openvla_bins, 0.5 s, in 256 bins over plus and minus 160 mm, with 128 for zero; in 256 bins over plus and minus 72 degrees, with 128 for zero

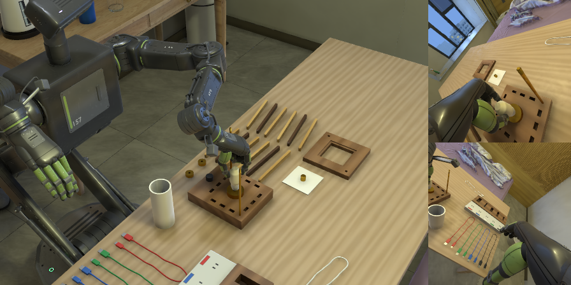R -353 80 1208, 3 77 64, 80 36 -47, 96, tips 15 -12 123, 21 106 124, 4 106 125, -13 107 122, -28 104 102. L 59 81 1487, 3 77 64, -96 19 -20, 15, tips 15 -25 124, 15 -66 126, 6 -45 63, -11 -43 56, -22 -42 51. Base. Camera 1128, -3 -77 -64

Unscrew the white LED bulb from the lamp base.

128 128 128 128 128 128 255 128 128 128 128 128 128 128 128 128 128 128 128 128 128 128 128 128 128 128 128 128 71 126 147 131 125 105 132 128 129 135 128 130 132 128 129 132 128 128 128
